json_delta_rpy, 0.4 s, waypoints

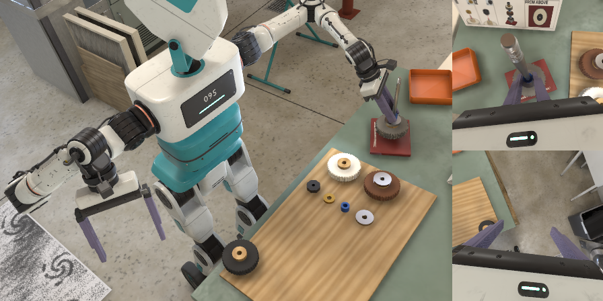R 367 -443 340, 31 -14 -94, -42 -91 0, 128. L 472 476 112, 47 17 -87, 34 -94 0, 27. Camera 982 -548 1166, -57 39 -72, 68 72 -15

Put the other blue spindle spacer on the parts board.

{"right": {"position": {"x": 0.1, "y": 0.3, "z": 0.5}, "rotation": {"roll": 0.2, "pitch": 0.2, "yaw": 0.3}}, "left": {"position": {"x": 0.0, "y": 0.1, "z": 0.2}, "rotation": {"roll": -0.3, "pitch": 0.4, "yaw": -0.2}, "grip": 0.15}}
